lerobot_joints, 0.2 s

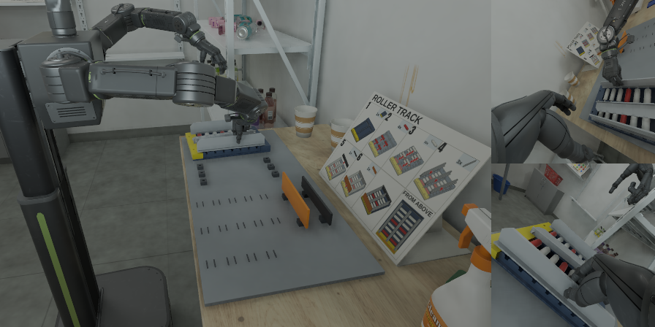R joints 92 29 -115 80 -39 42 111, 534 -40 64, -3 10 -99, -1 99 10, 0, tips 13 34 104, 20 44 106, 5 44 105, -9 36 47, -18 35 43. L joints 128 64 -120 118 93 -47 19, 501 199 253, 7 -5 -100, -81 58 -9, 64, tips 13 -1 105, 20 -77 106, 5 -77 105, -8 -34 55, -18 -32 50. Torso joints 786. Base. Camera 252 -1100 541, 25 85 -46, 96 -28 0
{"right_j1.pos": 92.2, "right_j2.pos": 29.3, "right_j3.pos": -115.4, "right_j4.pos": 79.8, "right_j5.pos": -38.6, "right_j6.pos": 42.0, "right_j7.pos": 110.8, "right_grip.pos": 0, "right_thumb_x.pos": 13.1, "right_thumb_y.pos": 33.6, "right_thumb_z.pos": 104.3, "right_index_x.pos": 19.6, "right_index_y.pos": 43.8, "right_index_z.pos": 105.8, "right_middle_x.pos": 4.9, "right_middle_y.pos": 43.7, "right_middle_z.pos": 105.1, "right_ring_x.pos": -8.7, "right_ring_y.pos": 35.8, "right_ring_z.pos": 47.2, "right_little_x.pos": -18.3, "right_little_y.pos": 35.2, "right_little_z.pos": 42.7, "left_j1.pos": 127.5, "left_j2.pos": 64.3, "left_j3.pos": -119.7, "left_j4.pos": 118.1, "left_j5.pos": 93.3, "left_j6.pos": -46.5, "left_j7.pos": 18.8, "left_grip.pos": 79, "left_thumb_x.pos": 12.8, "left_thumb_y.pos": -0.9, "left_thumb_z.pos": 104.7, "left_index_x.pos": 20.0, "left_index_y.pos": -77.2, "left_index_z.pos": 105.8, "left_middle_x.pos": 5.1, "left_middle_y.pos": -76.9, "left_middle_z.pos": 105.0, "left_ring_x.pos": -8.0, "left_ring_y.pos": -33.5, "left_ring_z.pos": 55.0, "left_little_x.pos": -17.8, "left_little_y.pos": -32.5, "left_little_z.pos": 50.1, "t1.pos": 785.8, "forward.pos": 0.0, "left.pos": 0.0, "turn_left.pos": 0.0}

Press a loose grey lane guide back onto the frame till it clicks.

{"right_j1.pos": 91.6, "right_j2.pos": 29.2, "right_j3.pos": -115.4, "right_j4.pos": 79.4, "right_j5.pos": -38.7, "right_j6.pos": 41.9, "right_j7.pos": 110.5, "right_grip.pos": 0, "right_thumb_x.pos": 18.8, "right_thumb_y.pos": 69.4, "right_thumb_z.pos": 81.3, "right_index_x.pos": 13.8, "right_index_y.pos": 22.2, "right_index_z.pos": 94.6, "right_middle_x.pos": 3.7, "right_middle_y.pos": 25.0, "right_middle_z.pos": 93.4, "right_ring_x.pos": -8.9, "right_ring_y.pos": 36.0, "right_ring_z.pos": 47.0, "right_little_x.pos": -18.0, "right_little_y.pos": 35.2, "right_little_z.pos": 42.6, "left_j1.pos": 127.5, "left_j2.pos": 64.3, "left_j3.pos": -119.7, "left_j4.pos": 118.1, "left_j5.pos": 93.3, "left_j6.pos": -46.5, "left_j7.pos": 18.7, "left_grip.pos": 79, "left_thumb_x.pos": 12.9, "left_thumb_y.pos": -0.4, "left_thumb_z.pos": 104.7, "left_index_x.pos": 20.0, "left_index_y.pos": -77.4, "left_index_z.pos": 105.8, "left_middle_x.pos": 5.0, "left_middle_y.pos": -77.5, "left_middle_z.pos": 105.8, "left_ring_x.pos": -8.0, "left_ring_y.pos": -33.5, "left_ring_z.pos": 54.3, "left_little_x.pos": -17.6, "left_little_y.pos": -32.5, "left_little_z.pos": 50.2, "t1.pos": 785.8, "forward.pos": 0.0, "left.pos": 0.0, "turn_left.pos": 0.0}
